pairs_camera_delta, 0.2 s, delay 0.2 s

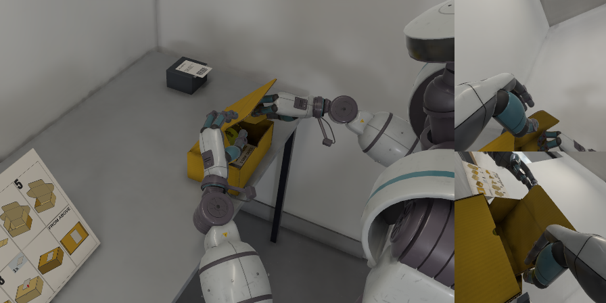R 95 -121 1490, -74 8 67, -65 -31 -69, 16, tips 20 34 153, 29 64 154, 6 76 155. L 23 -64 1243, 47 -47 75, 55 82 17, 30, tips 21 -33 153, 30 -83 155, 5 -83 154. Base. Camera 1810, 4 -76 -65

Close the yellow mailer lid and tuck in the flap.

R: position x=+0 y=+0 z=+1 rotation rx=-0.2 ry=+0.0 rz=+0.1 grip=-4 thumb thumb_x=+1 thumb_y=+2 thumb_z=+0 middle middle_x=+0 middle_y=-3 middle_z=-1 | L: position x=+9 y=-14 z=+15 rotation rx=+0.7 ry=+1.7 rz=-0.8 grip=+1 thumb thumb_x=+0 thumb_y=+0 thumb_z=+0 middle middle_x=+0 middle_y=-1 middle_z=+0 | base forward=+0 left=+0 turn_left=+0.0
